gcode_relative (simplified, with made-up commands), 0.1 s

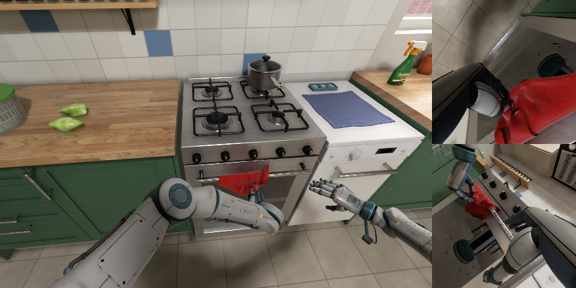R 629 -336 729, 53 45 -72, 28 71 64, 93, tips 15 -10 122, 21 103 119, 4 105 123, -12 105 119, -28 102 98. L 630 -69 702, 98 13 -12, 12 3 99, 0, tips 17 -39 123, 21 -53 121, 4 -49 124, -12 -48 120, -28 -50 106. Camera 133 12 1406, 74 10 -66, 14 -99 0

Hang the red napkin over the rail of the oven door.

T2 G91 G1 X0.0 Y-0.1 Z-2.0 A0.0 B0.0 C0.0 S0.3
